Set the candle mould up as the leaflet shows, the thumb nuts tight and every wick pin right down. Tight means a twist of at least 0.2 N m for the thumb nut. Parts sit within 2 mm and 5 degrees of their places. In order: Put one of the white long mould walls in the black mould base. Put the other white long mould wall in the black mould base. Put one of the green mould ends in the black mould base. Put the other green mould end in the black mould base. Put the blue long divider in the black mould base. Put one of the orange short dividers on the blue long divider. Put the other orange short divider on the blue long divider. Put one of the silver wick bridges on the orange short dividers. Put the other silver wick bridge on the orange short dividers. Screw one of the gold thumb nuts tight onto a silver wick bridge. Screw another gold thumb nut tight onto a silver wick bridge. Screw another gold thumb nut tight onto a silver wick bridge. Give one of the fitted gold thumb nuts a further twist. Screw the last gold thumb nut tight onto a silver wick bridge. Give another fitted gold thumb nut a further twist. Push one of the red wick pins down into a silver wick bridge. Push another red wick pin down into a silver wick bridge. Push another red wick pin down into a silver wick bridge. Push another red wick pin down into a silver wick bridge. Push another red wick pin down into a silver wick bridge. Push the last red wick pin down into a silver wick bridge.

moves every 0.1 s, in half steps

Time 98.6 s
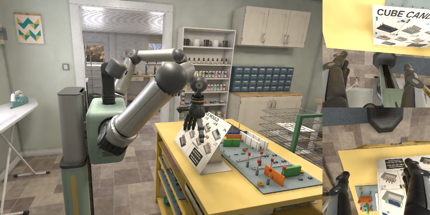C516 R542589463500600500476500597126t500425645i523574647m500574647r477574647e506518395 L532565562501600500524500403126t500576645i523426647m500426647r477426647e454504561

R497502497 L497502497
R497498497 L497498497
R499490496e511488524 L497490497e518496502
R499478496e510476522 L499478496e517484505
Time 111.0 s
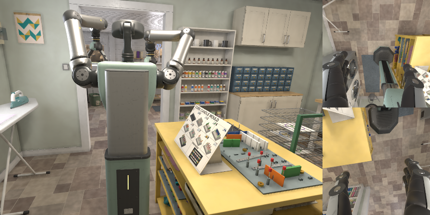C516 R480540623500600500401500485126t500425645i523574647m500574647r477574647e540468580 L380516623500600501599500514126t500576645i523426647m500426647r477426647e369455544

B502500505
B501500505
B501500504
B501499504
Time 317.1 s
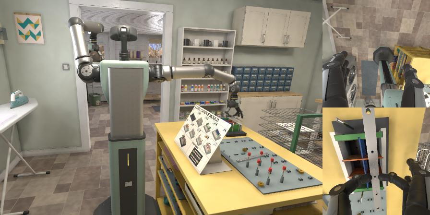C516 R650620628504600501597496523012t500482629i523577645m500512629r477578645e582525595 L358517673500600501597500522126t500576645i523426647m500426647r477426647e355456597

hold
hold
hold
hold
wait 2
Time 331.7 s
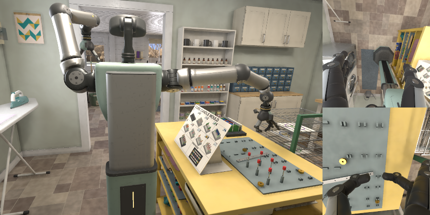C516 R668616539508600502593492536025t500478629i523601630m500521630r477602629e600520496 L377517585500600501597500523126t500576645i523426647m500426647r477426647e372456505

R491504486494424500500
R487504488494414500500
R486504486494408500500
R488506485492406501500
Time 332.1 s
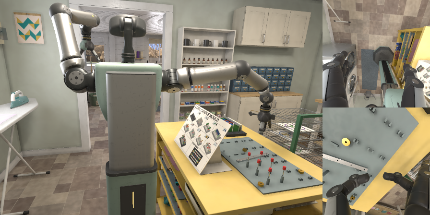C516 R666617537507600502554494584028t500476629i523601630m500522631r477602629e599515496 L377517585500600501597500523126t500576645i523426647m500426647r477426647e372456505

R490506484494408500500 L498502494
R488506485494410500500
R488504485494408500500
R489504487494406500500
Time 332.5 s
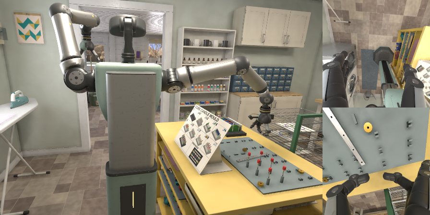C516 R664618535505600502488499599028t500476629i523601630m500522631r477602629e598509498 L377517584500600501597500523126t500576645i523426647m500426647r477426647e372456505

R489504487496408499500
R488506485496408499500
R488504485496408499500
R490504484496406501500
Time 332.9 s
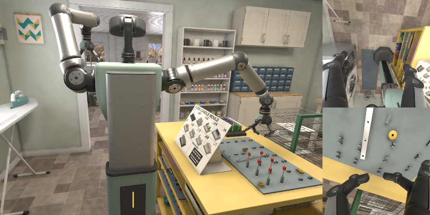C516 R662619532504600502428502569028t500476629i523601630m500522631r477602629e596504501 L377517584500600501597500523126t500576645i523426647m500426647r477426647e372456505

R489506487496408501500
R489506487496406499500
R489504487496406499500
R491504486496408501500
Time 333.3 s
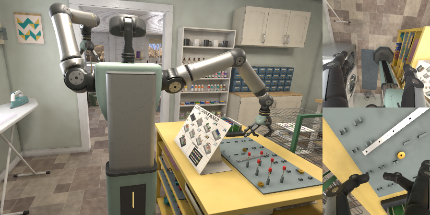C516 R660620530503600501400503506028t500476629i523601630m500522631r477602629e595500505 L377517584500600501597500523126t500576645i523426647m500426647r477426647e372456505

R488506485496408501500
R488506485498408501500
R491504486498408501500
R489504487498408501500
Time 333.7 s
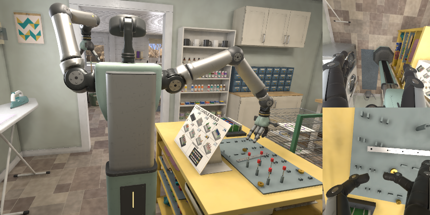C516 R658622527502600500420501440028t500476629i523601630m500522631r477602629e594498511 L377517584500600501597500523126t500576645i523426647m500426647r477426647e372456505

R487506488498408501500
R489506487500406500500
R490504484500408500500
R489504483498412501500
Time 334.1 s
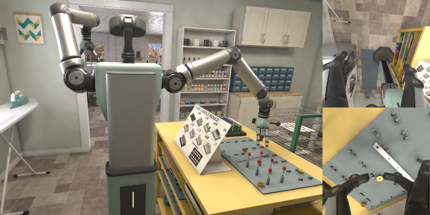C516 R656623525501600501476501403028t500476629i523601630m500522631r477602629e593498517 L377517584500600501597500523126t500576645i523426647m500426647r477426647e372456505

R487506481498416501500
R474514469501422502500
R461522452501434502500
R453526442500458500500e506514504
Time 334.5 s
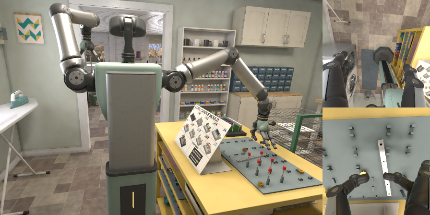C516 R651626519500600500533500406028t500476629i523601630m500522631r477602629e592498522 L377517585500600501597500523126t500576645i523426647m500426647r477426647e372456505

R453528442
R465528455
R479528471
R491518486
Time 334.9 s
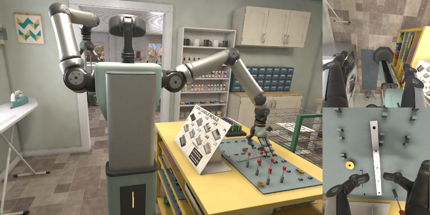C516 R644632510500600500539500408028t500476629i523601630m500522631r477602629e593500521 L377517584500600501597500523126t500576645i523426647m500426647r477426647e372456505

hold
hold
R497498497
hold
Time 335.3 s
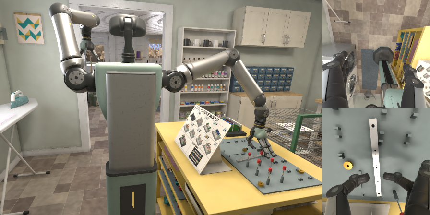C516 R644633510500600500539500408028t500476629i523601630m500522631r477602629e593500521 L377517585500600501597500523126t500576645i523426647m500426647r477426647e372456505

hold
hold
hold
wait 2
R499502496
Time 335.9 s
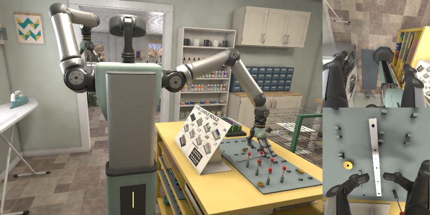C516 R644633510500600500539500408028t500476629i523601630m500522631r477602629e593500521 L377517584500600501597500523126t500576645i523426647m500426647r477426647e372456505

hold
hold
hold
R501522497
R503544497
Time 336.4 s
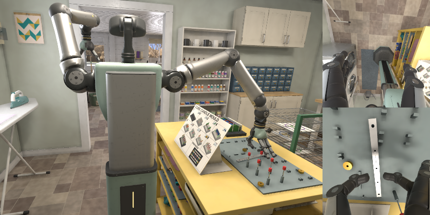C516 R644634510500600500539500408028t500476629i523601630m500522631r477602629e594502521 L377517584500600501597500523126t500576645i523426647m500426647r477426647e372456505

R502556495499498503500
R503554497
R499544498
R497528497
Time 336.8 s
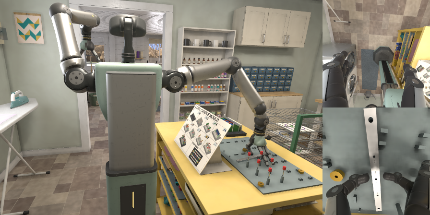C516 R645646510498600500540500408028t500476629i523601630m500522631r477602629e597512521 L377517584500600501597500523126t500576645i523426647m500426647r477426647e372456505

R497512497
R497506497
Rt500500501
R497506497500500500500m500500501
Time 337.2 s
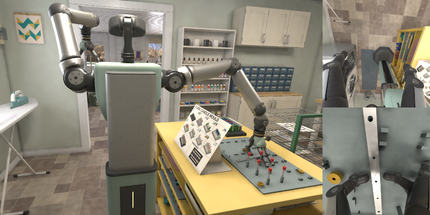C516 R645647510499600500540500408028t500476628i523602630m500522630r477602629e598513521 L377517584500600501597500523126t500576645i523426647m500426647r477426647e372456505

hold
Rt500502501m500499501
Rt500505501m500496501
R497504497
hold
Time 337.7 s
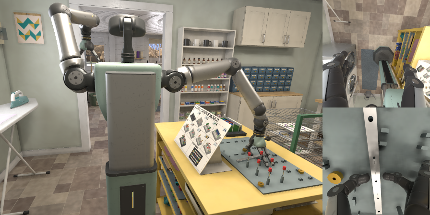C516 R645646510499600500540500408025t500478629i523602630m500520630r477602629e597512521 L377517584500600501597500523126t500576645i523426647m500426647r477426647e372456505

Rt500504500m500495500
Rm500495500
Rm500495500
Rt500503500m500495500
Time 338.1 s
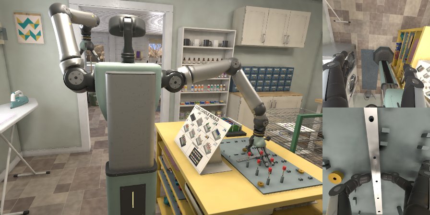C516 R645646510499600500540500408019t500480629i523602630m500516630r477602629e597512521 L377517584500600501597500523126t500576645i523426647m500426647r477426647e372456505

R498504494t500504500m500500501
Rm500501500
R496502495t500499500m500499500
R498490494t500503498i500499500m500492496r500498502
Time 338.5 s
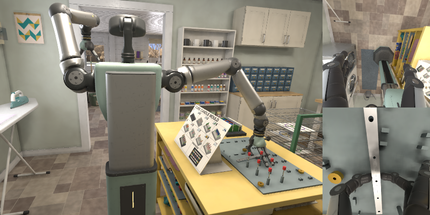C516 R645646510499600500540500408016t500482629i523601630m500516630r477602629e597512521 L377517584500600501597500523126t500576645i523426647m500426647r477426647e372456505

R498474494t500507496i500497503m500485493r500494505
R499454496t500510494i500494505m500482490
R497442497i500493505m500486492r500494505
R497424497t500512493i500493505m500484491r500494505
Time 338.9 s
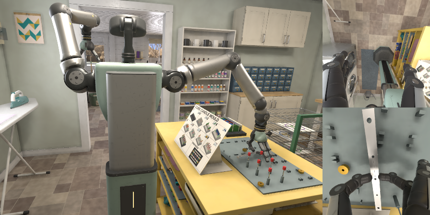C516 R645636510499600499540500408012t500482629i523594636m500512629r477596634e595505521 L377517584500600501597500523126t500576645i523426647m500426647r477426647e372456505

R497416497i500493505r500493505
R499416498t500513493i500493504r500493505
R499424498i500493504r500493504
R499444496r500493504
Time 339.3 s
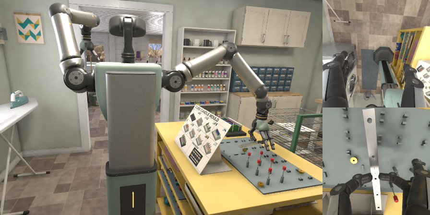C516 R645619510500600500540500408012t500483629i523586641m500512630r477588640e589492521 L377517584500600501597500523126t500576645i523426647m500426647r477426647e372456505

R501462496i500494503m500483490r500494504
R499482496r500493503
Ri500495502
Ri500496502r500498501
Rr500497501
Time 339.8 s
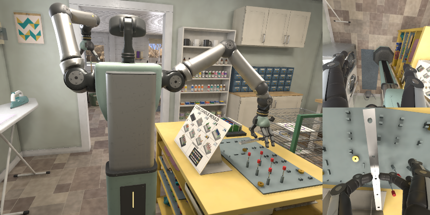C516 R645616510499600499540500408011t500483629i523579644m500512631r477581644e587489521 L377517584500600501597500523126t500576645i523426647m500426647r477426647e372456505

hold
B504500500
B512500500
B522500500
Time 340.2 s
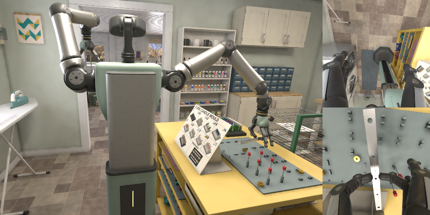C516 R644616512499600500540500408011t500483629i523578645m500512631r477578645e587489523 L377516586500600501597500523126t500576645i523426647m500426647r477426647e371456508

B531499500
B539499500
B545499500
B551499500
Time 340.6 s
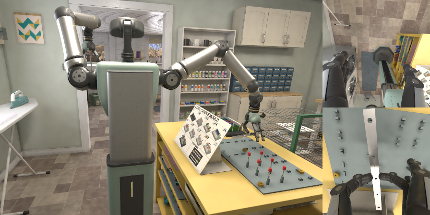C516 R640616530499600499540500408011t500483629i523578645m500512631r477578645e584489539 L373517605500600501597500523126t500576645i523426647m500426647r477426647e368456524

B554499500
B559499500
B560499500
B561499501
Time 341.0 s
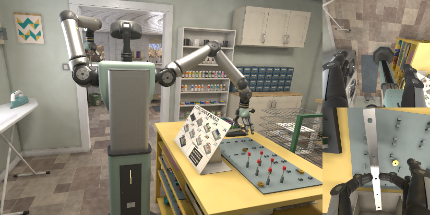C516 R635616555499600500540500408011t500483629i523578645m500512631r477578645e578489563 L367517629500600501597500523126t500576645i523426647m500426647r477426647e363456547

R497500499 B559499501
B557499500
B554499500
B547500500
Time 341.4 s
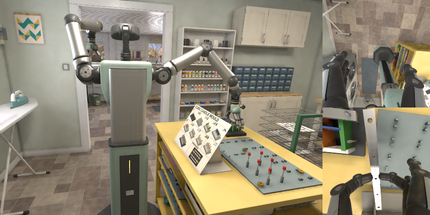C516 R630616579499600499540500408011t500483629i523578645m500512631r477578645e573489587 L362517653500600500597500523126t500576645i523426647m500426647r477426647e357456571

B541500500
B533499500
B524499501
B517500500
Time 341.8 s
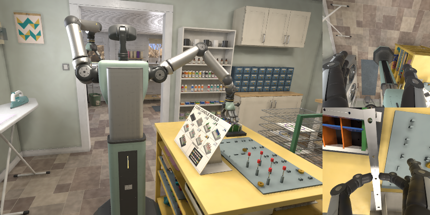C516 R626615591499600500540500408011t500483629i523578645m500512631r477578645e570490602 L358517664501600501597499523126t500576645i523426647m500426647r477426647e355456587

B508500500
hold
hold
hold
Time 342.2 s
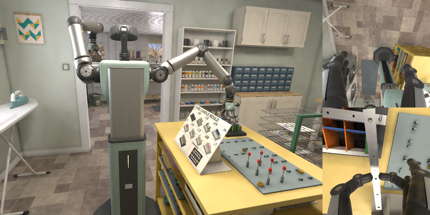C516 R627616592499600499540500408011t500483629i523578645m500512631r477578645e570490605 L359517666500600501597500523126t500576645i523426647m500426647r477426647e356456590

hold
hold
hold
hold
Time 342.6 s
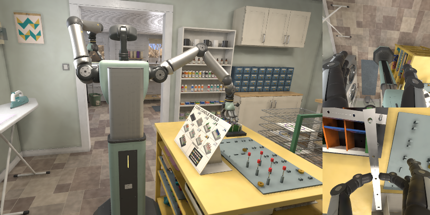C516 R626616593499600499540500408011t500483629i523578645m500512631r477578645e570490605 L359517667500600501597500523126t500576645i523426647m500426647r477426647e356456591

hold
hold
R500494506500516500500
R504494518500534500500
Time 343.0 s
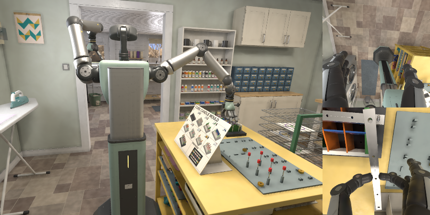C516 R627616594499600499533500405011t500483629i523578645m500512631r477578645e570490604 L359517666500600501597500523126t500576645i523426647m500426647r477426647e356456591

R509494531501550497500
R512494538501566497500
R514492544502576499500
R513490546500580500500
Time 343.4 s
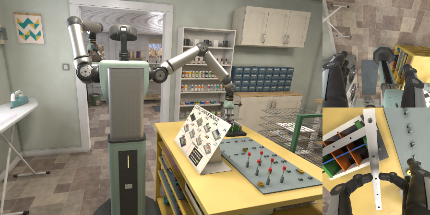C516 R630615603500600500482500402011t500483629i523578645m500512631r477578645e570489601 L359517667500600501597500523126t500576645i523426647m500426647r477426647e356456591

R512490545500582500500
R513492546501582497500
R513492548501582497500
R514492544502580499500
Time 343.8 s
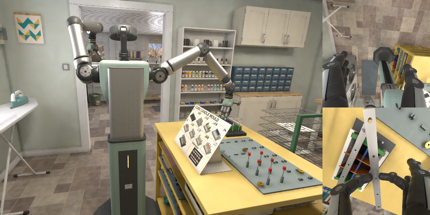C516 R633613613500600500428500430011t500483629i523578645m500512631r477578645e571490599 L359517667500600501597500523126t500576645i523426647m500426647r477426647e356456591

R513494540502572499500
R510496535502560499500
R507504530502552499500
R504514522502542499500
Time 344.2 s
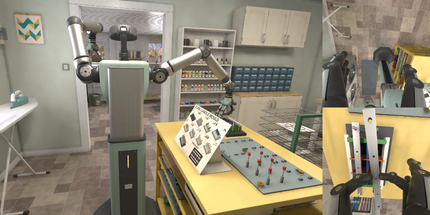C516 R635614621501600501405501468011t500483629i523578645m500513631r477578645e573493597 L359517667500600501597500523126t500576645i523426647m500426647r477426647e356456591

R503522514500528500500
R500524506500514500500
R500514500
hold
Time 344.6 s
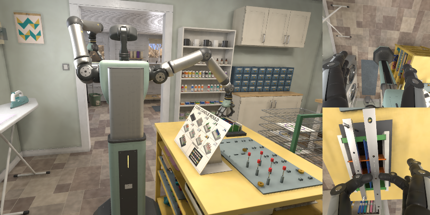C516 R636619623501600500403501477011t500483629i523578645m500513631r477578645e575498598 L359517667500600501597500523126t500576645i523426647m500426647r477426647e356456591

hold
hold
hold
R499498498500502500500
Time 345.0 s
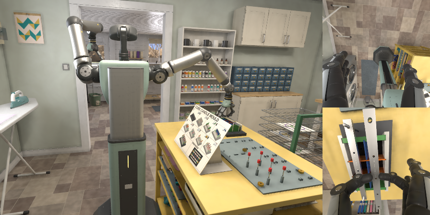C516 R635618623501600501403501477011t500483629i523578645m500513631r477578645e575498598 L359517666500600501597500523126t500576645i523426647m500426647r477426647e356456591

hold
hold
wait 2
R497494497
R497492499
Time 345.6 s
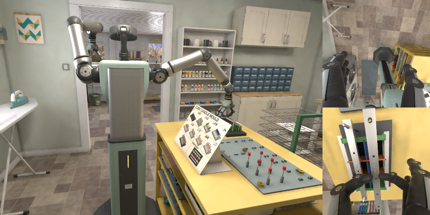C516 R635618623501600500403501478011t500483629i523578645m500513631r477578645e575498598 L359517667500600501597500523126t500576645i523426647m500426647r477426647e356456591

R499494498
hold
hold
hold
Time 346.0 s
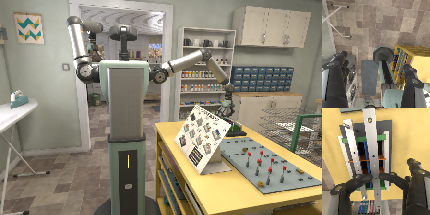C516 R636618623501600500403501478011t500483629i523578645m500513631r477578645e575498598 L359517667500600501597500523126t500576645i523426647m500426647r477426647e356456591

R498502494504500501500
R497504491507500502500
R495502493
hold
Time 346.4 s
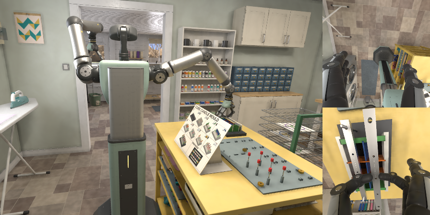C516 R635619622500600503403501478011t500483629i523578645m500513631r477578645e575498596 L359517666500600501597500523126t500576645i523426647m500426647r477426647e356456591

hold
L497500499
hold
R499498496
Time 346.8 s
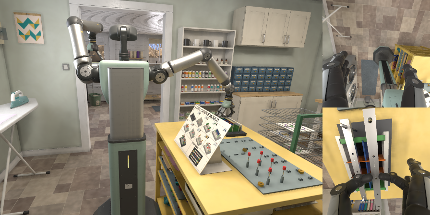C516 R635619622500600503403501478011t500483629i523578645m500513631r477578645e575498596 L359517667500600501597500523126t500576645i523426647m500426647r477426647e356456591

hold
hold
R499500496
R499502496
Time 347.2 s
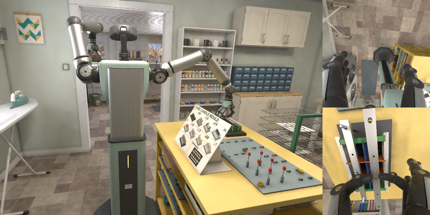C516 R635620622500600503402501478011t500483629i523578645m500513631r477578645e575498596 L359517667500600501597500523126t500576645i523426647m500426647r477426647e356456591

R499504496
R499504498
R497502499
R497502497
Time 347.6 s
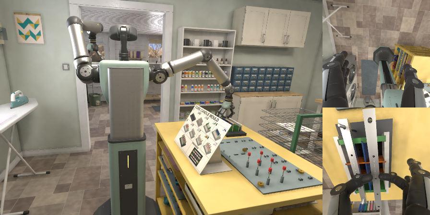C516 R635621622500600503403501478011t500483629i523578645m500513631r477578645e576499596 L359517667500600501597500523126t500576645i523426647m500426647r477426647e356456591

R497502497
hold
R499500498
hold
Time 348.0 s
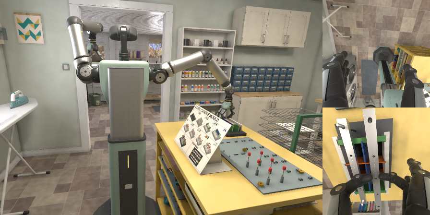C516 R635622622500600503403501478011t500483629i523578645m500513631r477578645e576500596 L359517667500600501597500523126t500576645i523426647m500426647r477426647e356456591

hold
hold
R497506497
R497514499
R499514498
